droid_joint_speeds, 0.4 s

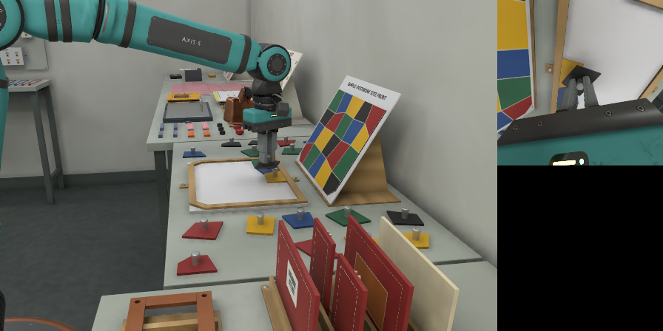R joints -35 9 97 1 74 -99, 616 388 68, 0 1 -100, -72 -69 0, 13. Camera 744 -624 383, -16 94 -31, 99 17 -1

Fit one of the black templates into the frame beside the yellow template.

[0.13, 0.03, 0.06, -0.01, -0.09, -0.93, 1.00]
